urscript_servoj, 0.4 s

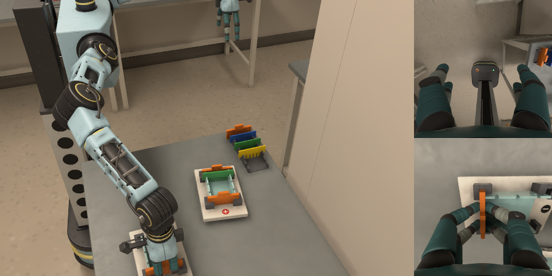R joints 44 108 -83 59 123 -67 -151, 177 -756 59, 0 0 -100, -10 99 0, 2, tips 19 -10 130, 19 9 131, -19 9 131, -19 -10 130. L joints 104 10 -82 60 -83 105 -38, 538 38 272, 0 0 -100, 0 -100 0, 112, tips 19 66 131, 19 -66 131, -19 -66 131, -19 66 131. Torso joints 653. Base. Camera 164 -1292 921, 17 74 -65, 98 -22 0
servoj([0.7746, 1.8861, -1.4487, 1.0230, 2.1387, -1.1692, -2.6401]) # right
rq_move(249) # right
set_thumb([0.019, -0.010, 0.130]) # right
set_index([0.019, 0.009, 0.131]) # right
set_middle([-0.019, 0.009, 0.131]) # right
set_ring([-0.019, -0.010, 0.130]) # right
servoj([1.8094, 0.1691, -1.4338, 1.0522, -1.4491, 1.8396, -0.6549]) # left
rq_move(0) # left
set_thumb([0.019, 0.066, 0.131]) # left
set_index([0.019, -0.066, 0.131]) # left
set_middle([-0.019, -0.066, 0.131]) # left
set_ring([-0.019, 0.066, 0.131]) # left
set_torso([0.653])
set_base([0.000, 0.000, 0.0000])

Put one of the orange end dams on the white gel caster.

servoj([0.7759, 1.8807, -1.4606, 1.0201, 2.1445, -1.1600, -2.6441]) # right
rq_move(255) # right
set_thumb([0.019, 0.000, 0.126]) # right
set_index([0.019, -0.010, 0.121]) # right
set_middle([-0.019, -0.008, 0.122]) # right
set_ring([-0.019, 0.007, 0.122]) # right
servoj([1.8094, 0.1680, -1.4339, 1.0510, -1.4492, 1.8396, -0.6550]) # left
set_base([0.000, 0.000, 0.0001])
